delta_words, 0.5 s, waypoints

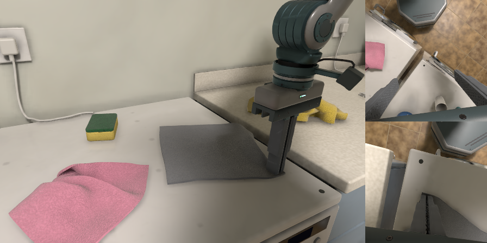R 185 291 423, 0 100 0, -84 0 -55, 3. L -310 18 61, 0 100 0, -30 0 -95, 128. Camera 307, 0 42 91, 100 -1 0

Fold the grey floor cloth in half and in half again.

R right 4 down 2 near 18 cw 17 open 3 L down 1
